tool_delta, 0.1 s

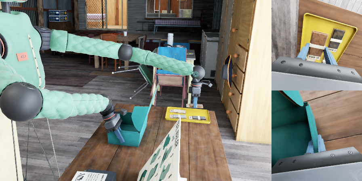R -59 615 1130, 46 88 -10, -20 -1 -98, 9. L 386 578 1532, 0 100 1, -18 1 -98, 49. Base. Camera 646, 0 30 95, 100 -1 0

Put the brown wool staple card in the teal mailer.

R497499504500500499491 L454514481499499501491 B500500500
